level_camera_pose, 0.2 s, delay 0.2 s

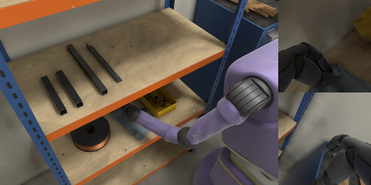R 442 471 1115, 0 100 0, -43 0 90, 83, tips 17 -11 104, 26 92 107, 7 92 107. L -87 1044 856, -23 89 38, 49 45 -75, 0, tips 16 -30 106, 26 -41 106, 7 -41 107. Camera 1596, 0 74 68, 100 0 0
R610618529500600500457500590083t500500500i500500500m500500500 L478761464477589538549545425000t500500500i500500500m500500500

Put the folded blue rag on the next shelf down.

L477762466477589538549545425000t505468484i500520486m500512493
